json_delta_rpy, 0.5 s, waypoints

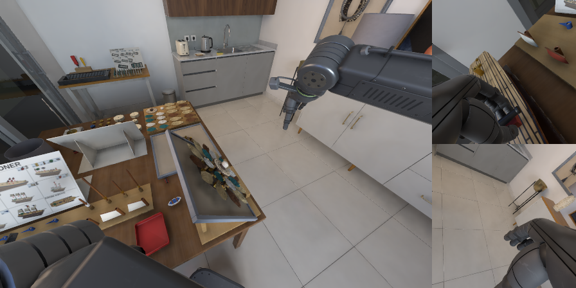R 567 -40 1259, 0 0 -100, 100 0 0, 81, tips 13 -10 103, 18 89 104, 3 89 105, -11 90 102, -24 88 86. L -92 684 864, 0 0 -100, 70 -71 0, 13, tips 13 -26 104, 20 -52 105, 5 -52 105, -8 -36 47, -18 -35 43. Base. Camera 128 31 1514, 67 26 -69, 35 -94 0

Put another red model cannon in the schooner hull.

{"right": {"position": {"x": 0.0, "y": -0.2, "z": 0.0}, "rotation": {"roll": 0.0, "pitch": -0.1, "yaw": 0.0}}, "left": {"position": {"x": -2.8, "y": 2.3, "z": -8.0}, "rotation": {"roll": -0.4, "pitch": -0.6, "yaw": 1.1}, "grip": 0.00, "thumb": {"thumb_x": 1.2, "thumb_y": -14.8, "thumb_z": -4.9}, "index": {"index_x": -1.4, "index_y": 8.1, "index_z": -2.5}, "middle": {"middle_x": -0.4, "middle_y": 7.1, "middle_z": -2.7}, "ring": {"ring_x": -0.1, "ring_y": 0.3, "ring_z": -0.1}, "little": {"little_x": 0.5, "little_y": 0.8, "little_z": 0.8}}}
